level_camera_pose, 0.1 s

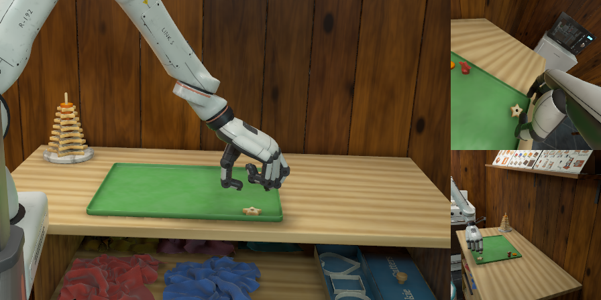R 81 509 1329, 1 100 9, 100 -1 -2, 28, tips 23 32 155, 24 101 156, 9 62 105, -14 57 94, -30 55 84. Base. Camera 573, 1 29 96, 100 -3 0
R520627582501600509600499498028t500500500i500500500m500500500r500500500l500500500 B500500500

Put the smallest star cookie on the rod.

R520629582501599510600499498022t500505499i500497501m500500499r500501500
